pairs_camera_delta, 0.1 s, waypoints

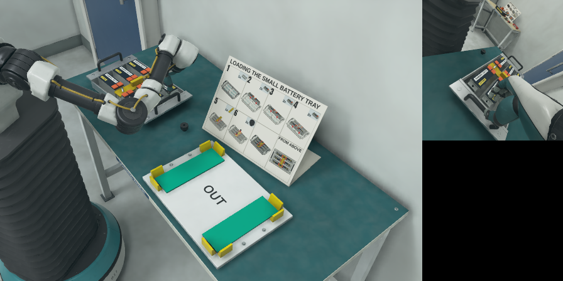R -184 -189 1608, 0 72 70, -85 -36 37, 27, tips 15 26 125, 21 68 126, 4 68 125, -13 69 122, -27 70 109. Base. Camera 1104, -1 -72 -70

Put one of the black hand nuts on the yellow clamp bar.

position x=+53 y=+51 z=-33 rotation rx=+0.0 ry=-1.5 rz=-1.9 grip=+1 thumb thumb_x=+0 thumb_y=-1 thumb_z=+0 index index_x=+0 index_y=+0 index_z=+0 middle middle_x=+0 middle_y=+0 middle_z=+0 little little_x=+0 little_y=+0 little_z=+0 | base forward=+1 left=-1 turn_left=+0.0
